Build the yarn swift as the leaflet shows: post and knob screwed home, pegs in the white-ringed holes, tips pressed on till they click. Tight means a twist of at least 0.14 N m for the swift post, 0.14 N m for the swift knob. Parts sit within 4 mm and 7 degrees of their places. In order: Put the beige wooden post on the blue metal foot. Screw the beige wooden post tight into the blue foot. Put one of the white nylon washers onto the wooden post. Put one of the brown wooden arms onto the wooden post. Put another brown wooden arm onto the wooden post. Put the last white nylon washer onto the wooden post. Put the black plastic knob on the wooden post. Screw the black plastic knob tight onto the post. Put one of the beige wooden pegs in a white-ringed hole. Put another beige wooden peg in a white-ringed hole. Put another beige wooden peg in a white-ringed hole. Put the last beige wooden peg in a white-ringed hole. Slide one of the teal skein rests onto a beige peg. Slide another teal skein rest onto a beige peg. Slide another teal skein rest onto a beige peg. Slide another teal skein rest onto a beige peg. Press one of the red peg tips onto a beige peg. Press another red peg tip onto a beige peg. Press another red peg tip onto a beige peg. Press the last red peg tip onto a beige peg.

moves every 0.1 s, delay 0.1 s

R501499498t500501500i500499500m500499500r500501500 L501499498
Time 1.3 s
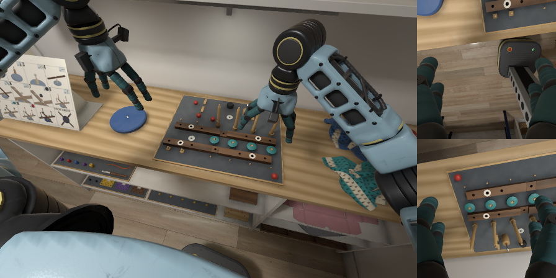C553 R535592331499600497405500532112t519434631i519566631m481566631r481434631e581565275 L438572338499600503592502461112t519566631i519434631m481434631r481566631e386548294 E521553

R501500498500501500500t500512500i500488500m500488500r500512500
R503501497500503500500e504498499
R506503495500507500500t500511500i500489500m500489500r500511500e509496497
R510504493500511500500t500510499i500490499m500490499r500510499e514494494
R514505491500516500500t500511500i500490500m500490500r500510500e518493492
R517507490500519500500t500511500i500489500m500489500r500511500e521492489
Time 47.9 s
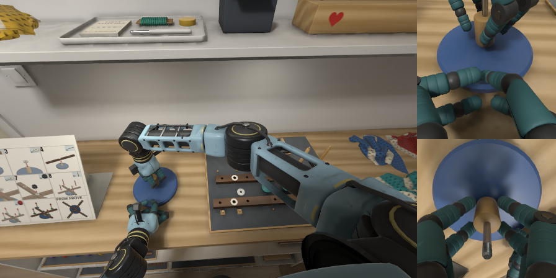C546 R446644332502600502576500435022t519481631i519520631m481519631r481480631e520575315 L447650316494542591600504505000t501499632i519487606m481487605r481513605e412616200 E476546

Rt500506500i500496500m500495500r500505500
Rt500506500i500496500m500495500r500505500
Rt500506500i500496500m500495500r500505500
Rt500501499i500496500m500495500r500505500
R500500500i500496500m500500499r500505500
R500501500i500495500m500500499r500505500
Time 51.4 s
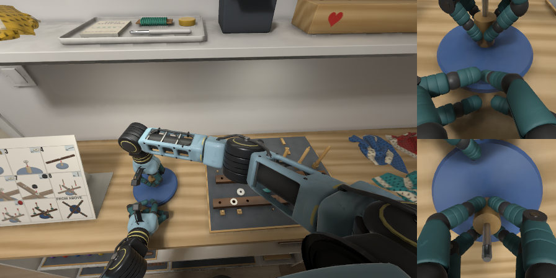C546 R447644337500600497400500508001t519492629i519509631m481510630r481493631e519583311 L446650317493542591600504505000t501499632i519487606m481487605r481513605e412616201 E476546

R500501500500573500500
R500501500501573500500
R500502500501573500500
R500501500501574500500
R500501500500574500500
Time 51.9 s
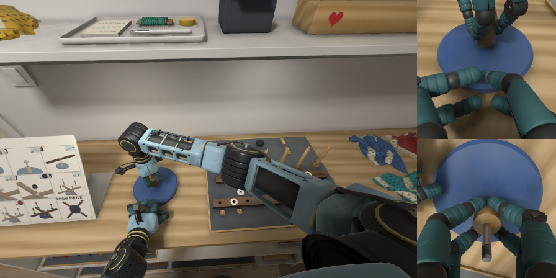C546 R450645336497600499458500591001t519492629i519509631m481510630r481493631e519586308 L447650317494542591600504505000t501500632i519487606m481487605r481513605e412616201 E476546

R500501501500574500500
R500501501500573500500
R500502501501573500500
R501502500501573500500
R501501500501573500500
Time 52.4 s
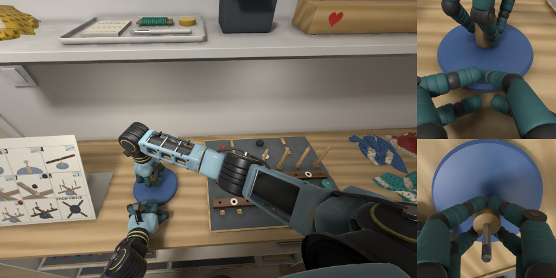C546 R450645334497600501542500591001t519492629i519509631m481510630r481493631e518590305 L447650317494542591600504505000t501500632i519487606m481487605r481513605e412616201 E476546

R501501500500571500500
R501501500500554500500
R501501500500533500500
hold
hold
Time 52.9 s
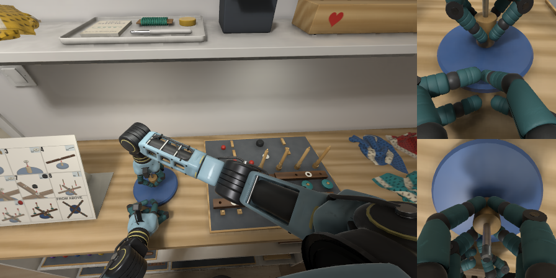C546 R449645332499600503597500526001t520492629i519509631m481510630r481493631e517593302 L447650317494542591600504505000t501500632i519487606m481487605r481513605e412616201 E476546

hold
hold
Rt499507497i500484492m500487494r500517491
Rt500503499i500494497m500495498r500507497
Rt500499500i500501500m500501500r500499500
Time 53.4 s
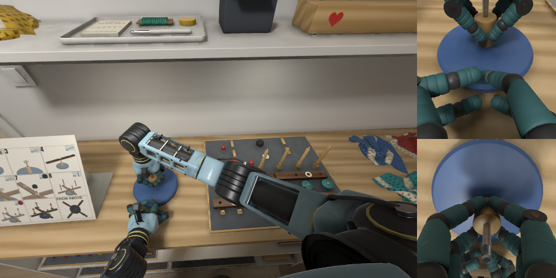C546 R449645332499600503598500517001t519492629i519509631m481510630r481492631e516594301 L447650317494542591600504505000t501500632i519487606m481487605r481513605e412616201 E476546

Rt500497500i500503500m500503500r500497500
Rt500495500i500504500m500505500r500495500
Rt499488501i500512500m500512501r500486499
Rt499486502i500513500m500513501r500485499
Rt499491501m500509501r500486498 Lt497500498
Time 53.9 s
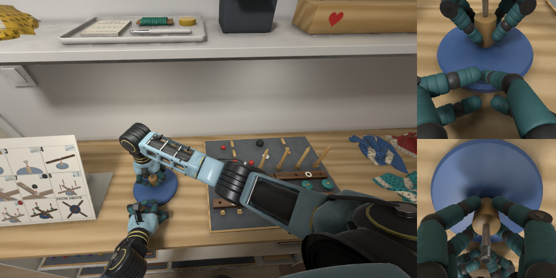C546 R449645332499600503598500517017t519484630i519517631m481518630r481484631e516594301 L447650317494542591600504505000t501500632i519487606m481487605r481513605e412616201 E476546

Rt499498501i500503500m500501501r500496500
R501499499501500499500i500499500r500501500
R502498499501498499500r500504501 Lt497499498
R502498499501481499500 Lt497498498
R502499500500460499500i500499500
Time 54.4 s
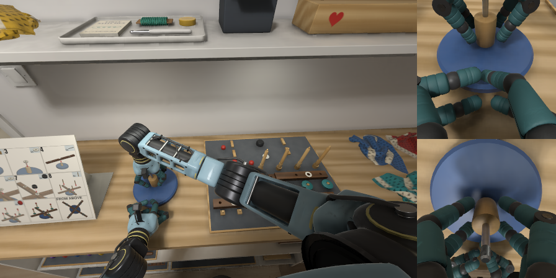C546 R452646330500600504598499520027t518479631i519522631m481521631r481478631e519595301 L449651315492542590600504507000t502500632i519487606m481487605r481513605e416617199 E476546

R501500500500442500500 Lt497497498
R501500500500433500500e506492511
R501500499500429500500 L499504499t497498498
R501499500500428500500 Lt497499499
R501500499500428500500 L499504499
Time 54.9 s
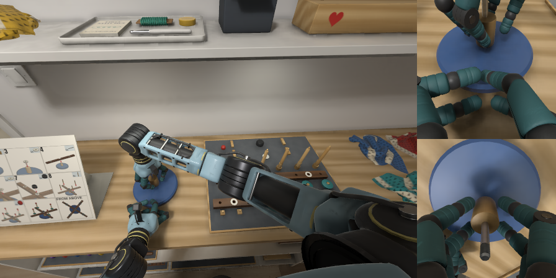C546 R453646332498600503556499583026t518479631i519521631m481521631r481479631e521593304 L449651315492542591600504506000t501499632i519487606m481487605r481513605e416617199 E476546

R500499500499428500500
R500500500499428500500
R500500500499428500500e503490509 L499503500
R500500499500427500500
R501499500500427500500
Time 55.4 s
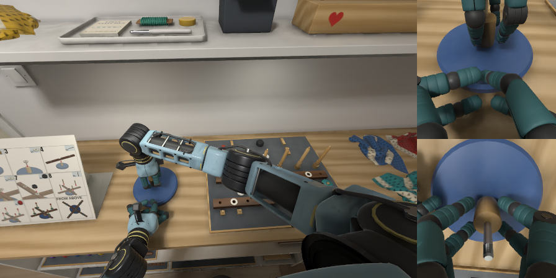C546 R450645336496600500466499594026t518479631i519521631m481521631r481479631e520589307 L447649317494542591600504505000t501499632i519487606m481487605r481513605e412616201 E476546

R501499500500427500500
R501499500500428500500 Lt497500498
R501500500500428500500
R501500500499428500500
R500500500499428500500 Lt497500499
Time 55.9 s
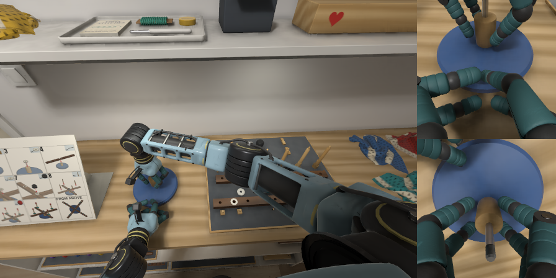C546 R448644337498600497403499525026t518479631i519521631m481521631r481479631e521586310 L447649317494542591600504505000t501500632i519487606m481487605r481513605e412616201 E476546

R500500500500428500500e498489505
R500500500500427500500 L500504499
R500499500500427500500
R501500499500427500500
R500500500500428500500
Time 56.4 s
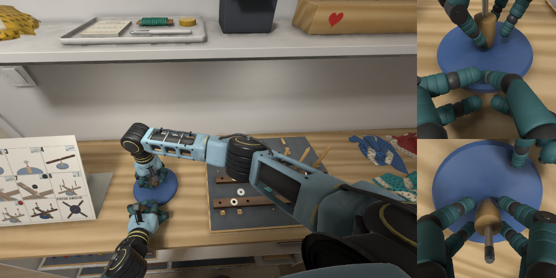C546 R449644339501600496425499434026t518479631i519521631m481521631r481479631e525582316 L450649320492542590600504507000t501499632i519487606m481487605r481513605e418615203 E476546

R500500500500428500500 L499503499
R500500500500428500500
R500499499500427500500
R500499499501427500500e499491504
R500499499500427500500
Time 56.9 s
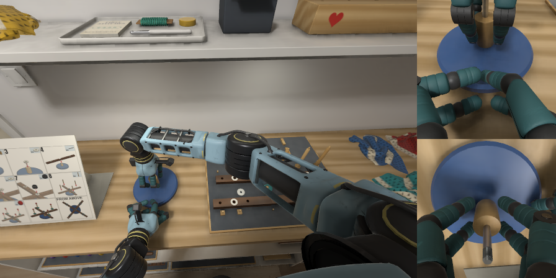C546 R447643335504600499511499401026t518479631i519521631m481521631r481479631e523578315 L448647318493542591600504506000t501499632i519487606m481487605r481513605e415613202 E476546

R501500500500430500500 Lt498500498
R501500500500447500500
R501500500500468500500
hold
L500503499t497500499
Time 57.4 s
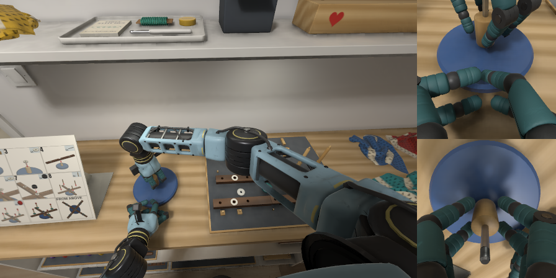C546 R450646330503600502575499434026t518479631i519521631m481521631r481479631e523579313 L449651315492542590600504507000t502500632i519487606m481487605r481513605e416617198 E476546

hold
L500504499
Lt497498498
R500500499t500505500i500495500m500494500r500505500
Rr500506500 Lt497498499
Rt500505500i500495500m500494500 L499503499
Rt500505500i500495500m500494500r500506500 Lt497499499
